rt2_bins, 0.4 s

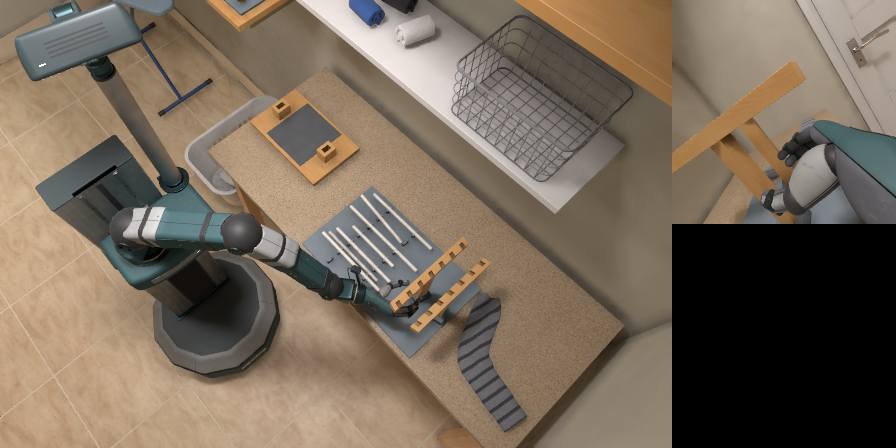R 648 480 125, 27 94 -21, 96 -27 0, 46, tips 15 16 124, 21 77 126, 4 77 125. Base. Camera 834 71 1531, -32 26 -91, 67 75 -3

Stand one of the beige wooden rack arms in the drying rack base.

0 132 148 129 128 128 132 178 128 132 127 128 125 127 128 126 128 128 128 128
